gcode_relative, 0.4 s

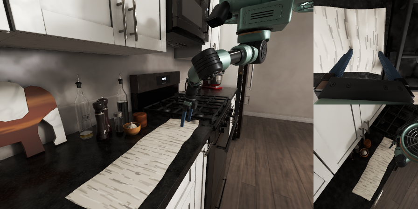R 350 11 929, 18 -2 -98, -6 -100 1, 80. Camera 46 788 1246, 53 -81 -24, -84 -54 -3

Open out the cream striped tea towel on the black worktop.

G91 G1 X-0.5 Y-5.9 Z7.5
